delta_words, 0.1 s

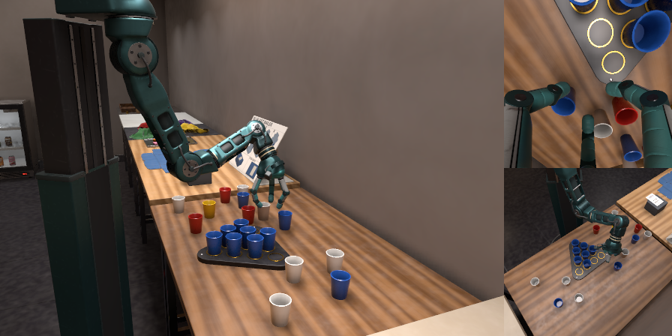R 65 457 1208, 0 100 -1, -79 0 61, 55, tips 0 -36 152, 31 18 152, -31 18 152. Base. Camera 1352, 0 27 96, 100 -1 0

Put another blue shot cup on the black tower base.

R right 38 down 17 away 29 tipaway 0 close 1t500500500i499500500m500500500 B500500500
